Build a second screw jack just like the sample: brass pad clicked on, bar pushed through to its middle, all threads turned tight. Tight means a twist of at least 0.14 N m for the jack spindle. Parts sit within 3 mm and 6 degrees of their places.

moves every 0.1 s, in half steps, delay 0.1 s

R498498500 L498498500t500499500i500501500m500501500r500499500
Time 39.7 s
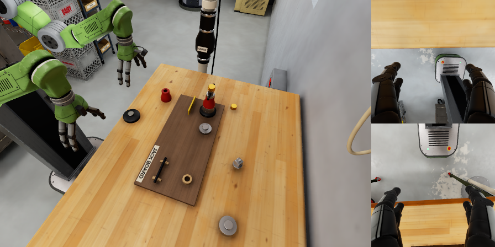C552 R413634347500600500537501593126t518426647i518574647m482574647r482426647e338592346 L442634428500600500462500407126t518574647i518426647m482426647r482574647e369597438

R506492507500496500500t500506500i500494500m500494500r500506500 L507488494500494500500t500494500i500506500m500506500r500494500
R516482517500492500500t500512500i500489500m500489500r500511500 L522470487500486500500t500488500i500512500m500512500r500488500
R528474527500486500500t500511500i500489500m500489500r500511500 L536456478500478500500t500489500i500512500m500512500r500488500
R536470533500482500500t500509499i500491499m500491499r500510499 L545450472500474500500t500491500i500511500m500511500r500489500
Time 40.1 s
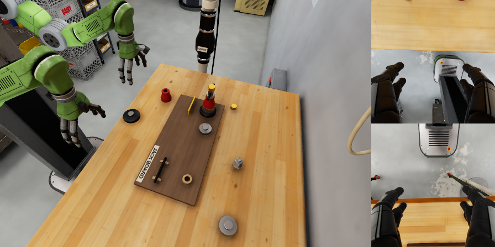C552 R415632349499600500533501594114t518435647i518565647m482565647r482435647e340591347 L445630426500600500469500405114t518565647i518435647m482435647r482565647e372595437

R543476538500480500500t500500501i500495501m500495501r500505501 L550454467500470498500t500494500i500511500m500511500r500489500
R547484539500478500500t500513502i500476502m500476502r500524502 L553464462500466498500t500495500i500511500m500511500r500489500
R550492540500476498500t500498500i500499500m500499500r500501500e552486513 L558476457500464498500t500495500i500511500m500511500r500489500
R554496541502476498500t500500499 L564486453500462498500t500493500i500504500m500504500r500496500
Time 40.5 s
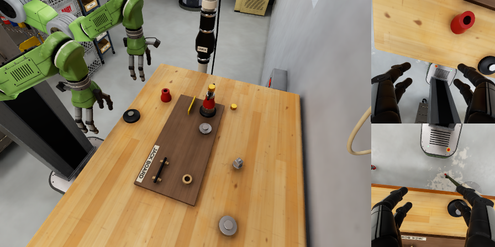C552 R424628356499600499520501598098t518441648i518555648m482555648r482445648e351587349 L455623420500600500488500401094t518557647i518447647m482447647r482553647e384588434

R554498541502476500500t500497498i500510498m500510498 L565492453500462498500t500492500i500504500m500504500r500496500
R556498541502474498500t500501499 L566494455498464498500i500500499m500500499r500500499
R553498538502476498500 L564494455498466498500t500494500i500516499m500516499r500484499
R549498536500478498500 L559492459500468498500t500501500i500502500m500502500r500498500
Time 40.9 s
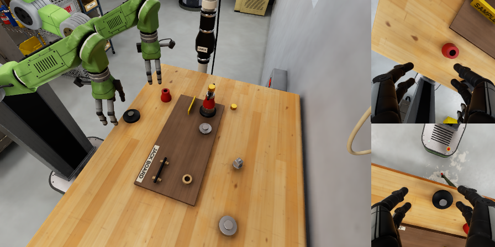C552 R436627365499600499502501600099t518442647i518557647m482557647r482443647e363585352 L469621410499600500516500401080t518549647i518453647m482453647r482547647e400586429

R542498532500480498500 L551492462500472498500t500500499i500502500m500502500r500498500
R537496529502484498500 L544496466500476498500t500499499i500494500m500494500r500506500
R524496517502490498500 L530498477500484498500
R510498506 L512498489t500498500
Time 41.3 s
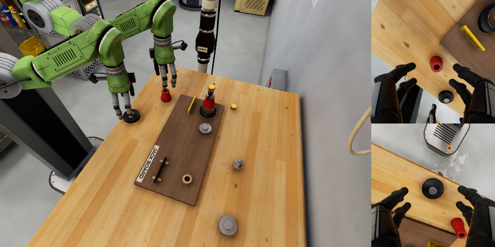C552 R447627373499600499487501599099t518442647i518558647m482558647r482443647e373583356 L482620402499600501538501407074t518547646i518456646m482456646r482544646e412584424

L500498498499498496500
L494498499
hold
hold
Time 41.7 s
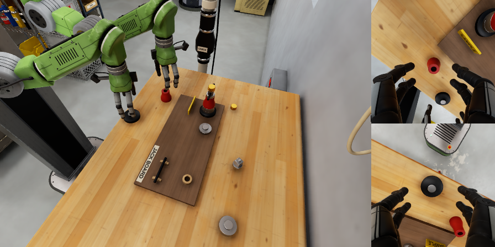C552 R447627373500600499486501599099t518442647i518558647m482558647r482442647e374582357 L483620401500600500539500408075t518545646i518455646m482455646r482545646e414585423

Le493458504
Le493458504
R498498498
hold
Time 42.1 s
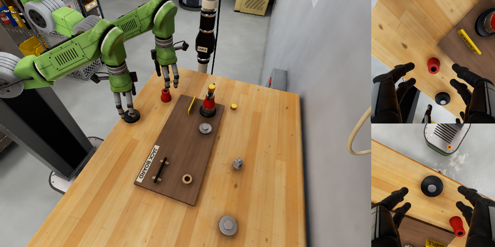C552 R448627373500600499486501599099t518442647i518558647m482558647r482442647e374582356 L483620401500600500539500408075t518545646i518455646m482455646r482545646e414585423

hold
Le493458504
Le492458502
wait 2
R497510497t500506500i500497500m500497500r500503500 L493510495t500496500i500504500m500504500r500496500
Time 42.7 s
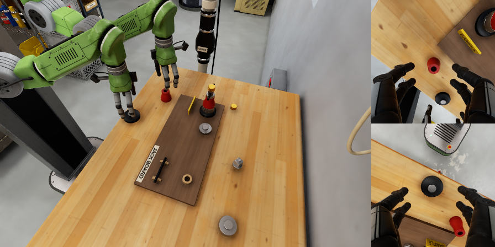C552 R447627373500600499486501599099t518442647i518558647m482558647r482442647e374582356 L483620401500600500539500408075t518545646i518455646m482455646r482545646e414585423

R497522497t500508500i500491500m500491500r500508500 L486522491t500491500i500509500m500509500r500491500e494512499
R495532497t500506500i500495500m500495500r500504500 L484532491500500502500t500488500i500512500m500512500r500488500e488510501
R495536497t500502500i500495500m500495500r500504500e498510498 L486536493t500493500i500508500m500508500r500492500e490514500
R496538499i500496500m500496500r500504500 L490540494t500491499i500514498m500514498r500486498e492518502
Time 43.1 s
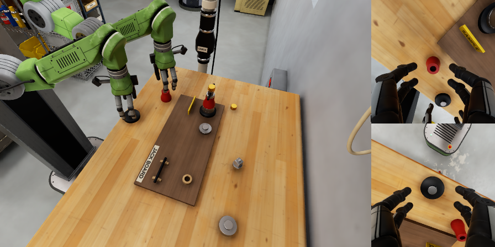C552 R448631373500600499486501599087t518449647i518552647m482552647r482448647e373585356 L481624400500600500539500408059t518537646i518462646m482462646r482538646e412587423

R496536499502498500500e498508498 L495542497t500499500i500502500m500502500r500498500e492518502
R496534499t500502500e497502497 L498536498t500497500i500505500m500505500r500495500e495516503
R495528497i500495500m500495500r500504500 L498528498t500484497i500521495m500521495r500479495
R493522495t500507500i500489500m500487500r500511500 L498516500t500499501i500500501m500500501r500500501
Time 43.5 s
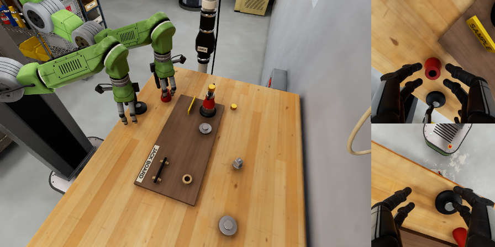C552 R447638373500600500485500599083t518449647i518548647m482550646r482451647e372586356 L480633399499600500539501408046t518532646i518470646m482470646r482530646e410590423

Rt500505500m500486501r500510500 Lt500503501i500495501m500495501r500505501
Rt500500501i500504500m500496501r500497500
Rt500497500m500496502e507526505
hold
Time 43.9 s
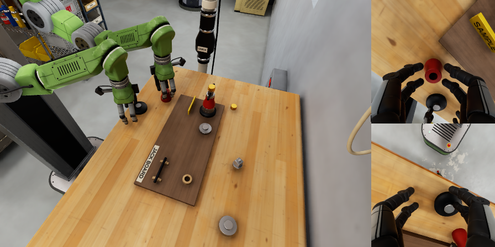C552 R447639373501600503485498599070t518455647i518540647m482551645r482459647e371586355 L480635399500600500539500408042t518530647i518471646m482471646r482529646e410592423

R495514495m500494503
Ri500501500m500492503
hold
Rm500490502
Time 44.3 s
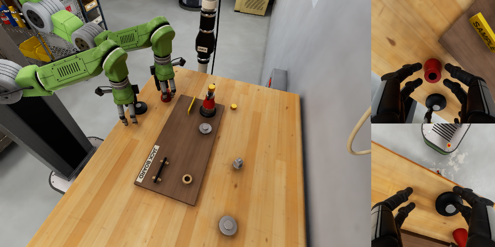C552 R447639372501600503485497599080t518452647i518548647m482553646r482452647e372587355 L480635399500600500539500408045t518530647i518470646m482470646r482530646e410592423

R495510497t500495500i500505500m500495502r500495500 Lt500495500i500505500m500505500r500495500
R495504497
R495494497 Lt500495500
R496486499 L498498498t500495500i500504500m500504500r500496500
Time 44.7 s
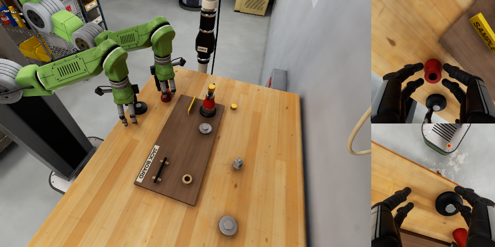C552 R447639372501600503485498599087t518448647i518551647m482553647r482449647e372587355 L480635399500600500539500408038t518527647i518473646m482473646r482527646e410592423

R496478501 Lt500495500i500504500m500504500r500496500
R496474501 Lt500495500i500504500m500504500r500496500
R496476499m500501499 Lt500495500i500504500m500504500r500496500
R498484500m500504499 Lt500495500i500504500m500504500r500496500
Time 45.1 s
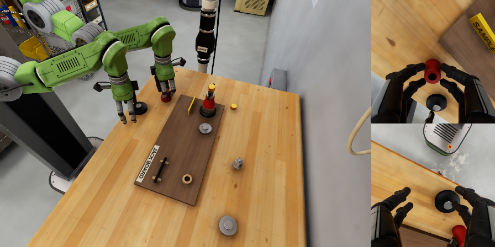C552 R447635372500600500485500599089t518447647i518553647m482548648r482447647e372585356 L480635399500600500539500408026t518520647i518478646m482478646r482522646e410592423

R498490500 Lt500495500i500504500m500504500r500496500
Rm500503499 Lt500495500i500504500m500504500r500496500
Re509516502 Lt500495500i500504500m500504500r500496500
Re506518501 Lt500501500i500504500m500504500r500496500e502498500
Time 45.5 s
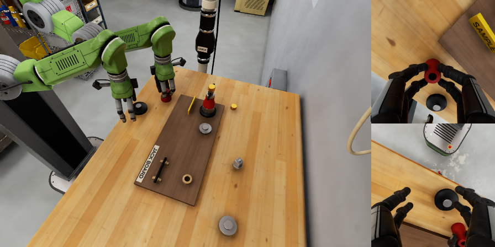C552 R447633372500600500485500599089t518447647i518553647m482552647r482447647e372584356 L480635399500600500539500408016t518515647i518482646m482482646r482518646e410592423

Li500499500m500504500r500496500
Lt500501499i500499500m500499500r500496500
Lm500499500r500496500
Lt500495498i500507498m500507498r500494498
Lt500486495i500520492m500520492r500482492
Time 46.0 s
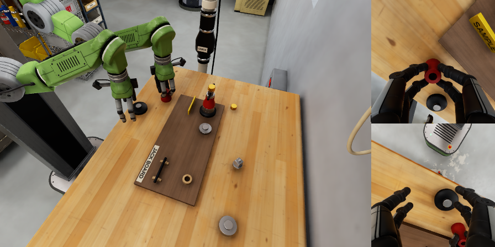C552 R447633373500600500485500599089t518447647i518553647m482553646r482447647e373586356 L480635399499600500539500408018t518516646i518482647m482484647r482514647e409591423

R496498499 L496496499t500478490i500531484m500531484r500472484
Lt500477488i500533481m500530482r500471482
Lm500527484r500473483
Lt498478488i500533481m500529482r500471482
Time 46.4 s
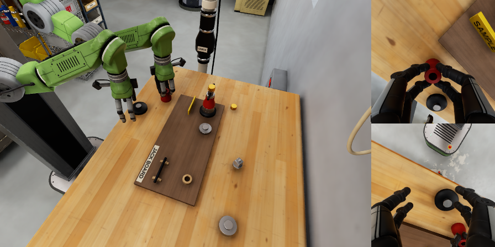C552 R447633372500600500485500599089t518447647i518553647m482553646r482447647e372586356 L480635399499600500539501408009t520511645i518486645m482491645r482509645e409592423

Lt498477487i500535479m500531480r500469480
hold
L498490498
L498486498
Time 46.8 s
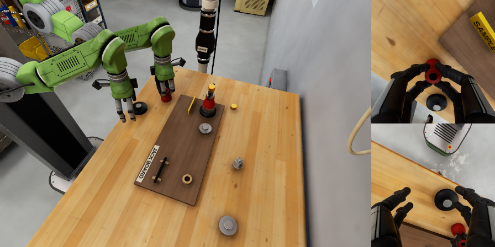C552 R447633372500600500485500599089t518447647i518553647m482553646r482447647e372586356 L480635399499600500539500408008t521510645i518486645m482492644r482508644e409592423

L498480498
L496478499
L496474499
L496476499
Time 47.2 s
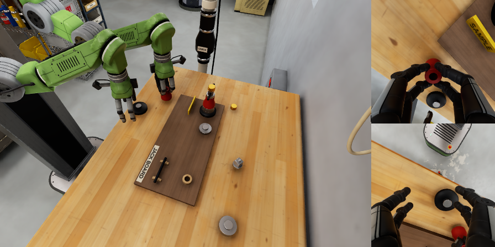C552 R447633372500600500485500599089t518447647i518553647m482553646r482447647e372586356 L480632399500600500539500408007t521510645i518486645m482493644r482508644e410590423

L498482498
hold
hold
hold
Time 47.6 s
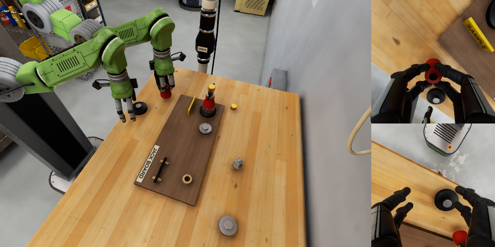C552 R447633372500600500485500599089t518447647i518553647m482553646r482447647e372586356 L480629399500600500539500408007t521510645i518486645m482493644r482508644e410588423

R501498506 L506494511
R505500513 L515490521
R508500519 L523484532
R511500522498500500500 L528482535
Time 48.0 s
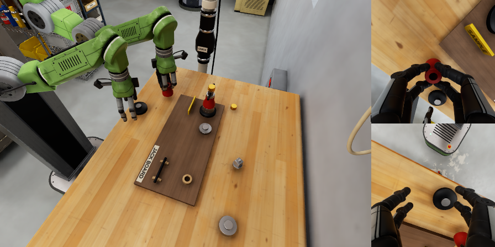C552 R448634374500600500485500599089t518447647i518553647m482553646r482447647e373586356 L482629402499600500539500408007t521510645i518486645m482493644r482508644e411588424

R511498522 L533482540500500498500
R511500522500502500500 L534484542
R511502520 L531484540
R510508518 L526484535
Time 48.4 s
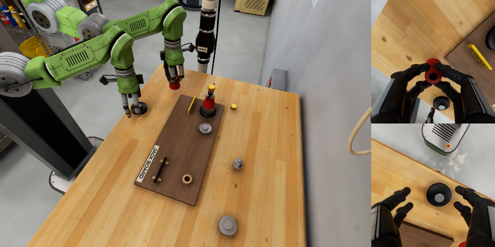C552 R451634379499600499486501599089t518447647i518553647m482553646r482447647e377584359 L490626410500600500539500408007t521510645i518486645m482493644r482508644e416584426

R509512514 L523484530500502498500
R506512509 L518484527
L507488515
R498500500 L499494504
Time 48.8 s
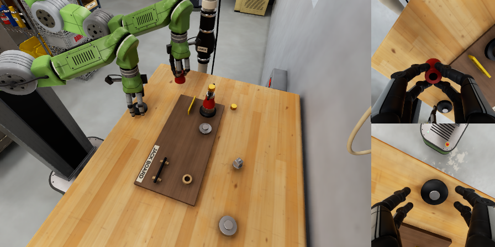C552 R453636382499600499486501599089t518447647i518553647m482553646r482447647e380584361 L495624416500600499538499408007t521510645i518486645m482493644r482508644e421582429

hold
hold
hold
hold
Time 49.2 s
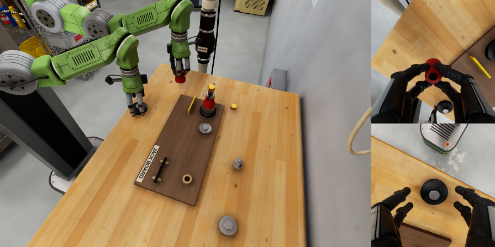C552 R454636382499600499486501599089t518447647i518553647m482553646r482447647e380584361 L495624417500600499538499408007t521510645i518486645m482493644r482508644e421581429

R497508503t500506500i500495500m500495500r500504500
R495516503
R494518501m500495500r500504500
R496516499i500495500m500495500r500504500
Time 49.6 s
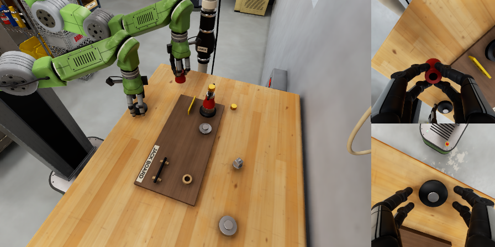C552 R453639383499600499486501599081t518452647i518549647m482549646r482450647e380584361 L495624417500600500538499408007t521510645i518486645m482493644r482508644e421581429

R496514499m500496500r500505500
R498510498t500501500
R498504498t500503500i500498500m500498500
Rt500501500i500495500m500495500r500504500
